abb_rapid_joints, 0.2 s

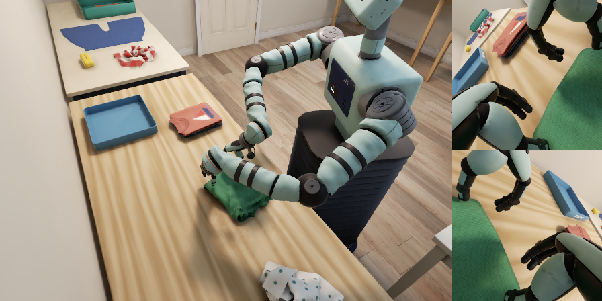R joints 87 11 -89 81 89 -111 160, 474 59 52, -6 4 -100, 86 -51 -7, 41, tips 13 12 104, 17 66 106, 3 66 106. L joints 58 39 -47 73 102 -75 -17, 570 133 52, -2 6 -100, -35 93 7, 41, tips 13 -13 104, 18 -66 105, 3 -66 105. Torso joints 255. Base. Camera 596 814 851, -9 -71 -69, -99 11 1
T_ROB_R: MoveAbsJ [87.0,11.3,-88.8,81.1,88.6,-111.1,159.6], vmax, fine, tool0;
T_ROB_R: g_MoveTo 40.9;
T_ROB_R: Set_thumb [12.6,12.5,104.4];
T_ROB_R: Set_index [17.3,66.0,105.5];
T_ROB_R: Set_middle [3.0,65.9,105.7];
T_ROB_L: MoveAbsJ [58.0,38.7,-46.5,72.6,101.9,-74.6,-17.0], vmax, fine, tool0;
T_ROB_L: g_MoveTo 41.0;
T_ROB_L: Set_thumb [12.8,-12.7,104.3];
T_ROB_L: Set_index [17.6,-66.2,105.1];
T_ROB_L: Set_middle [3.3,-66.3,105.4];
Set_torso [254.9];
Set_base [0.0,0.0,0.0];

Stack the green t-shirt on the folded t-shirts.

T_ROB_R: MoveAbsJ [85.9,10.8,-89.3,79.9,86.9,-109.9,158.8], vmax, fine, tool0;
T_ROB_R: Set_thumb [12.7,12.1,104.4];
T_ROB_R: Set_index [17.2,66.2,105.5];
T_ROB_R: Set_middle [3.0,66.1,105.8];
T_ROB_L: MoveAbsJ [57.5,37.7,-46.6,71.1,101.2,-73.8,-18.3], vmax, fine, tool0;
T_ROB_L: g_MoveTo 41.4;
T_ROB_L: Set_thumb [12.9,-11.9,104.4];
T_ROB_L: Set_index [17.5,-66.4,105.1];
T_ROB_L: Set_middle [3.3,-66.4,105.4];
Set_base [0.0,0.1,0.0];
